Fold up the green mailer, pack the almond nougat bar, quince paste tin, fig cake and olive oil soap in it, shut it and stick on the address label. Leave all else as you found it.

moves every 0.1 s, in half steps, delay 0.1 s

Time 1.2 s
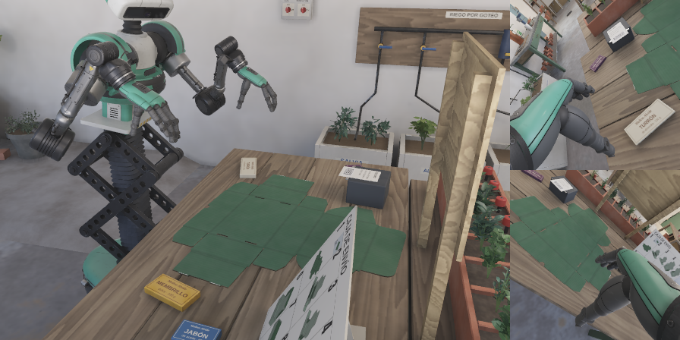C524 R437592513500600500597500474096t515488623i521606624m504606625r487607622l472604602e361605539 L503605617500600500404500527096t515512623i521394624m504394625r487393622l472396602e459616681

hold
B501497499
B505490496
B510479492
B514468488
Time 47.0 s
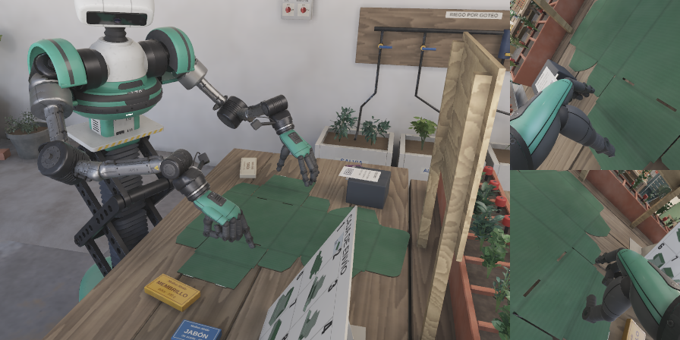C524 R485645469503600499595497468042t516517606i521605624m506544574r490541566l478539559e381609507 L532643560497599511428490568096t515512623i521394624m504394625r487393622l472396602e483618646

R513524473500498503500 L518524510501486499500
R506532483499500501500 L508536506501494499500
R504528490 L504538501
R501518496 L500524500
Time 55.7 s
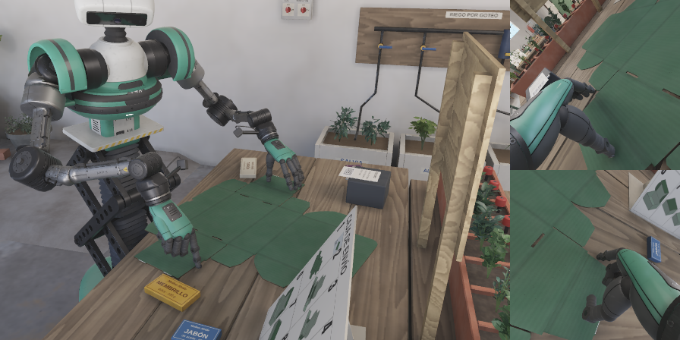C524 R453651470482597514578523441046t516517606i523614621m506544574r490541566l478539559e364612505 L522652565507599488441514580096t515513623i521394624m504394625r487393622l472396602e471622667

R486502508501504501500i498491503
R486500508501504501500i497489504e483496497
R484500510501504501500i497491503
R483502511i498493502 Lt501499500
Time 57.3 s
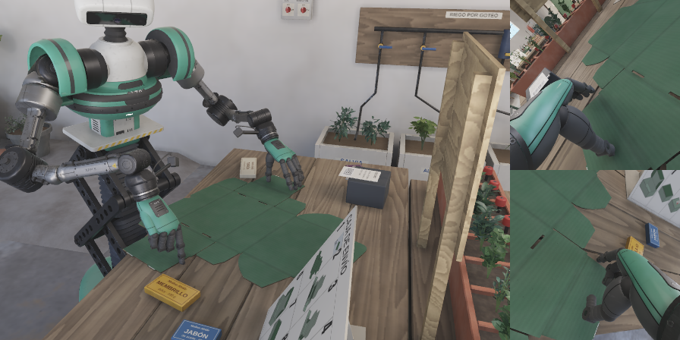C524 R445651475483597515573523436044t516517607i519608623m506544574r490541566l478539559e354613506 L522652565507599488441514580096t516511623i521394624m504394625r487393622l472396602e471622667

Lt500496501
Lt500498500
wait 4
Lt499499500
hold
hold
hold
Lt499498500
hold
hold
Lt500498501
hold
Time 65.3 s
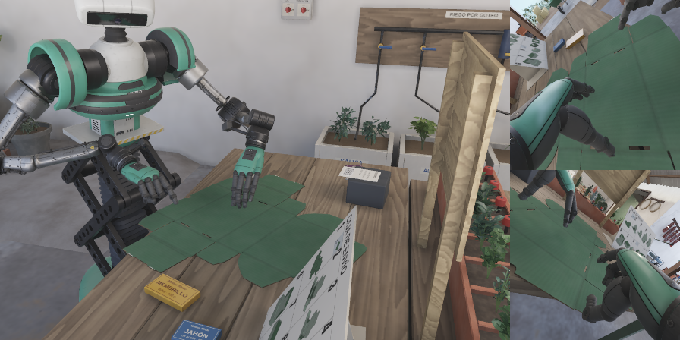C524 R435647522533591476574459446043t516517606i518608623m506544574r490541566l478539559e317617529 L493646535500600499537501593096t516512623i521394624m504394625r487393622l472396602e484616635

R499550531493500490500 L464522460501524499500
R504544516496500493500 L481520480
R510532502 L496522496
R517514492 L501522501
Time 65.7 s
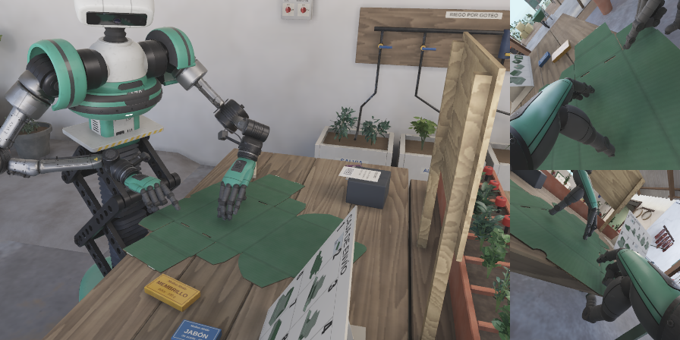C524 R435657529540587470570450449043t516517606i518608623m506544574r490541566l478539559e315620539 L485651526501600501552499586096t516512623i521394624m504394625r487393622l472396602e482615625

R520502483 L501518501
R522498482
R516500485
R509500492
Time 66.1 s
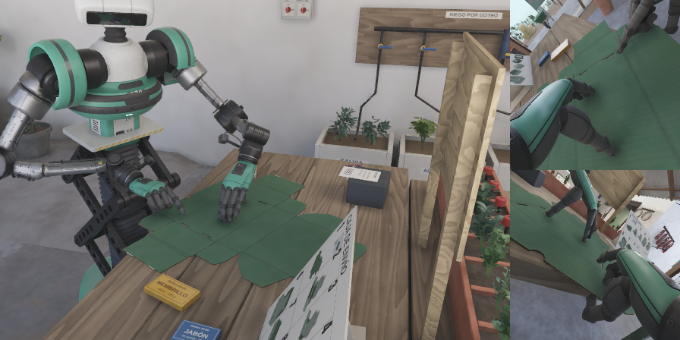C524 R440659526541586470570450449043t516517606i518608623m506544574r490541566l478539559e318622539 L485653526500600499551500586096t516512623i521394624m504394625r487393622l472396602e482616626

hold
Lm499499501
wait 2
R501498499
R501492499
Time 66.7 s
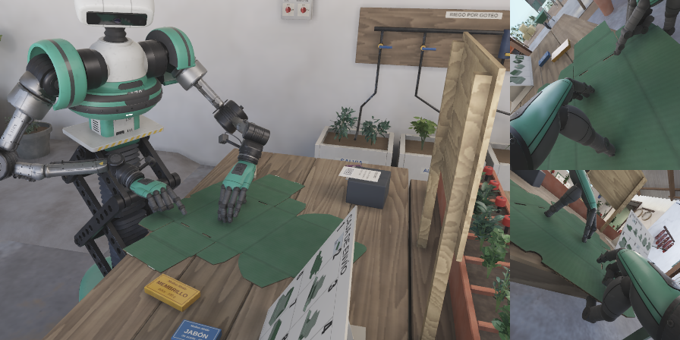C524 R440659525541586470570450449043t516517606i518608623m506544574r490541566l478539559e319623538 L485653526500600499551501586096t516512623i521394624m504394625r487393622l472396602e481616626

R501482499501500501500
R501476499504500504500 Lm499498500
R503474497504500504500e509496480
R506474497503500506500
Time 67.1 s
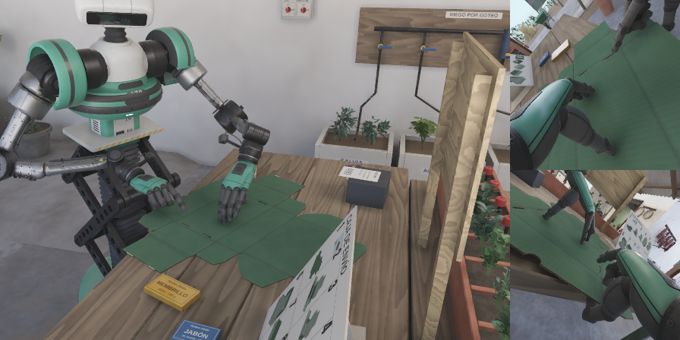C524 R440655525539588472571452449043t516517607i518608623m506544574r490541566l478539559e319623537 L485653526500600499551501586096t516512623i521394624m504394625r487393622l472396602e481616626

R506476497503500506500
R506476494504500504500
R507474493504500504500 Lt499500500
R510474490506500506500
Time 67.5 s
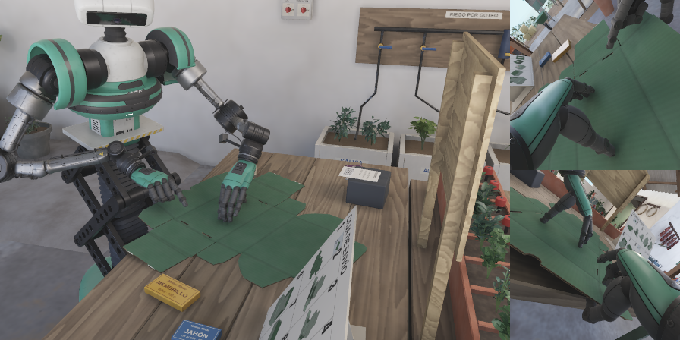C524 R441650525536589473572455448044t516517607i518608623m506544574r490541566l478539559e321623534 L485653526500600499551501586096t515512623i521394624m504394625r487393622l472396602e482616626

R513474490504500507500
R513476488503500506500
R516478488504500504500 Lm500498501
R519478485504500504500
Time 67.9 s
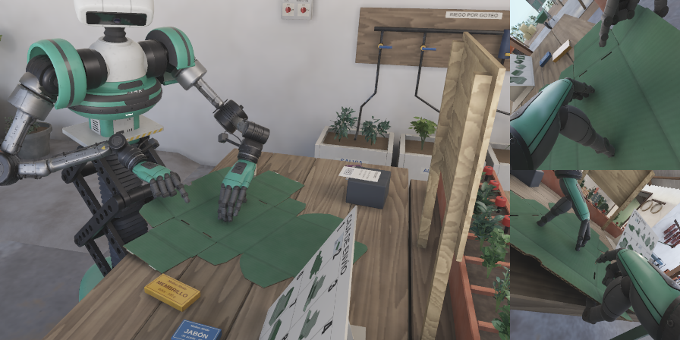C524 R443646523533591476574459447044t516516607i518608623m506544574r490541566l478539559e325623531 L485652526501600499551501586096t515512623i521394624m503394625r487393622l472396602e482616626

R519480485504500504500 Lt501501500
R516486488503500506500 Lm502498501
R510492493 Lm502499500
hold
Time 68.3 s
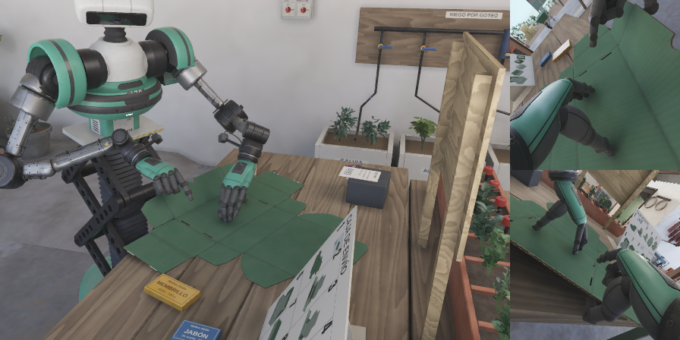C524 R446643521530593478576463446045t515516607i518608623m506544574r490541566l479539559e330624529 L486652526501600499551501586096t515512623i521394624m502393626r487393622l472396602e482616626

R503498497 Lm502499500
Lm503499500
R507498496
R514496489500498500500 L497514503
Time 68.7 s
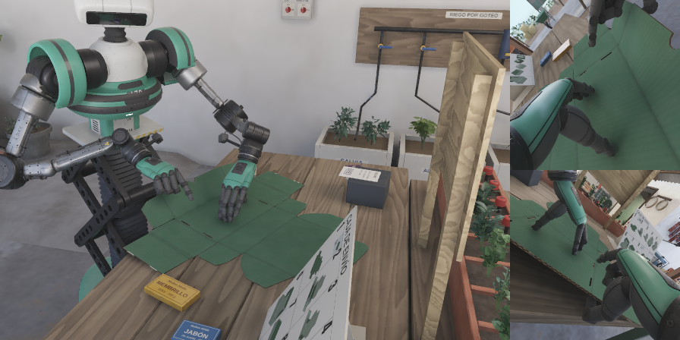C524 R446643520530593478576463446045t516516607i518608623m506544574r490541566l479539559e330625528 L486653526501600499551501586096t515512623i521394624m503393625r487393622l472396602e482616626

R521494485501498501500 L497514503m503500501
R523494483 L499514504t501502499
R523492486503500503500 L499514504m503501501
R523490489
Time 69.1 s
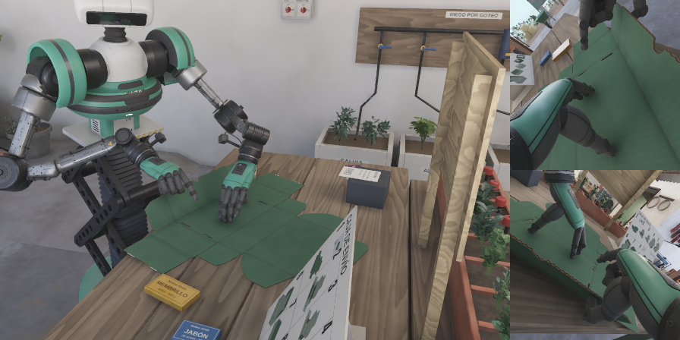C524 R449642518529593479577464447044t515516607i518608623m506544574r490541566l478539559e333625527 L486653526501600499551501586096t515512623i521394624m504392625r487393622l472396602e481616626

R523490489503500503500 L497514503
R523494489
R521496488503500503500 Lt500499500m502502501
R521498488
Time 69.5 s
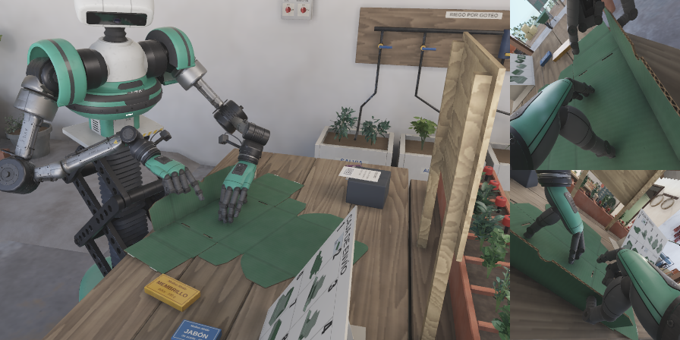C524 R453640516528594481578466447045t515516607i518608623m506544574r490541566l478539559e339626525 L486653526500600498551502586096t516514622i521394624m504392625r487393622l472396602e481616626

R521496488501502501500 Lt500498500m502503501
R521498488503502503500 Lt500498501
R523500486 Lt500499501
R523504486501500504500e523498489
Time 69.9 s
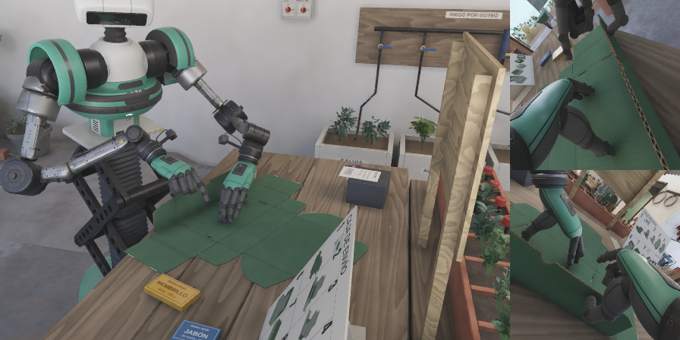C524 R457639514526595482578469446045t516516607i518608623m506544574r490541566l478539559e344627525 L486654526500600498551502586096t516512623i521394624m504392625r487393622l472396602e481617626

R520506486 Lm502504501
R520506486501500501500 Lt499500500
R516506490501500501500 Lt499501500
hold
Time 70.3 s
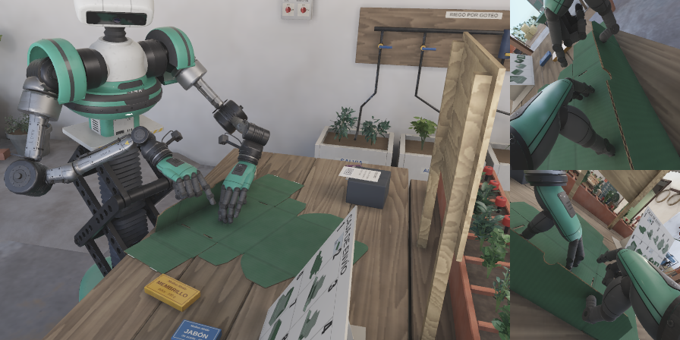C524 R460640512524595483579470446044t516516607i518608623m506544574r490541566l478539559e348627523 L486654526500600498551501586096t516512623i521394624m504393625r487393622l472396602e481616626

Lm502504502
hold
hold
R493500504
R483498511 Lm502505501
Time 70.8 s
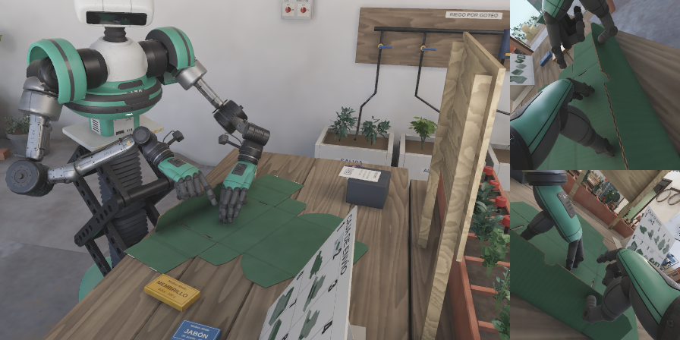C524 R461640512524596483579471446044t516516607i518608623m506544574r490541566l478539559e349627523 L486653526500600498551502586096t515512623i521394624m504393625r487393622l472396602e481616626

R476500515
R473504518
R471508519
R473508521
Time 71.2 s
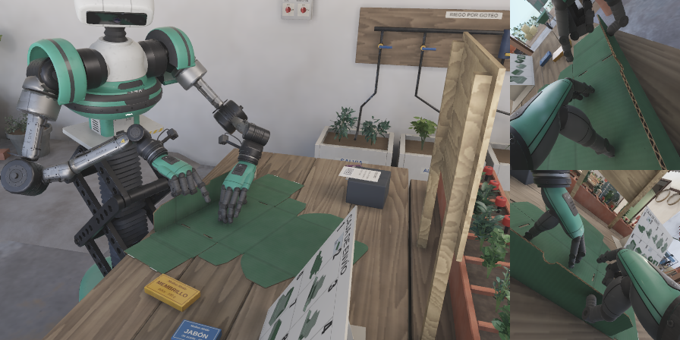C524 R456640515524596483579471446043t516517607i518608623m506544574r490541566l478539559e345627524 L486653526500600498551502586096t515513623i521394624m504393625r487393622l472396602e481616626

R474510522
R477512522 Lt500499500
R486510514 Lm502505502
hold
